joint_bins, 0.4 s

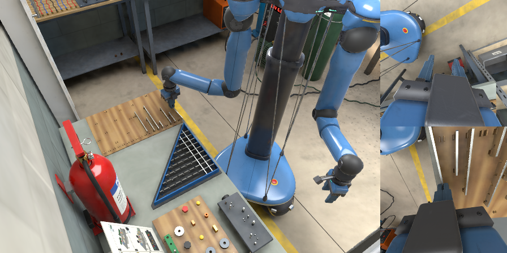R joints 86 -7 108 0 -101 -140, 104 -528 34, 0 0 -100, 81 -59 0, 3. L joints 14 0 109 0 -109 90, 419 301 77, 0 0 -100, 97 24 0, 46. Torso joints 677. Base. Camera 1119 -38 1154, -61 -23 -76, -34 94 -2

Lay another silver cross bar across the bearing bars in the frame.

128 130 144 128 110 128 1 128 128 128 128 128 128 126 128 128 128 128
